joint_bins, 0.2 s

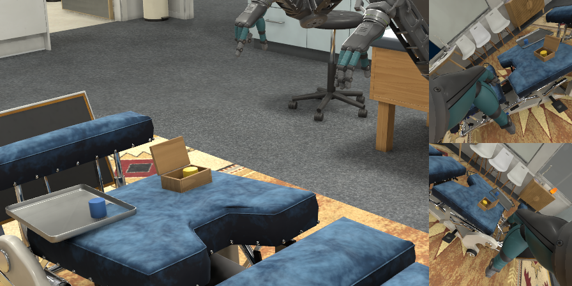R joints -33 46 39 144 53 -82 19, 359 -391 797, 0 0 -100, 100 0 0, 72, tips 15 -12 123, 15 105 124, 6 43 76, -10 39 68. L joints 18 -6 -31 126 -16 -111 22, 457 48 808, 0 0 -100, -100 0 0, 96, tips 15 12 123, 21 -106 124, 4 -106 125, -13 -107 122. Torso joints 242. Base. Camera 1863 1027 1270, -64 -68 -35, -72 69 -2

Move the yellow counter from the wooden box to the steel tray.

131 131 126 126 128 129 130 190 128 128 128 128 128 128 128 128 128 128 128 128 130 128 129 126 129 129 127 255 128 128 128 128 128 128 128 128 128 128 128 128 128 135 128 129
